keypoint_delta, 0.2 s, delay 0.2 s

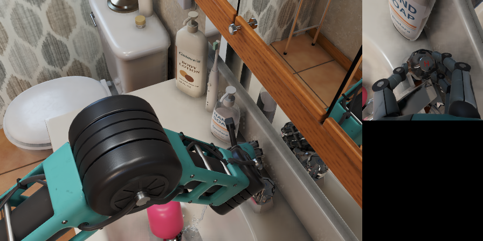R 144 720 454, 21 75 63, 94 -33 8, 44, tips 0 -29 121, 19 21 123, 0 30 123, -19 15 123. Camera 779, 0 79 61, 100 -1 0

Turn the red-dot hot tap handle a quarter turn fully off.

R468500519574495485541505444t500530488i500481494m500481496r500483493
